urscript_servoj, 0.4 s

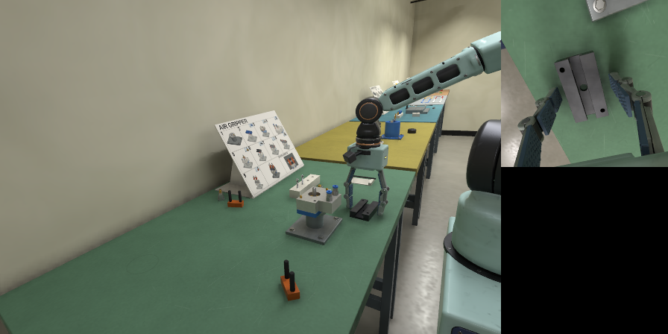R joints 106 59 77 123 -69 64 -77, 299 -291 26, 0 0 -100, 100 -7 0, 78. Torso joints 356. Base. Camera 115 488 400, 58 -76 -30, -80 -59 -8
servoj([1.8450, 1.0363, 1.3495, 2.1509, -1.2027, 1.1165, -1.3397])
rq_move(111)
set_torso([0.356])
set_base([0.000, 0.000, 0.0000])

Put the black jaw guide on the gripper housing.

servoj([1.8462, 1.0364, 1.3474, 2.1523, -1.2052, 1.1138, -1.3395])
rq_move(185)
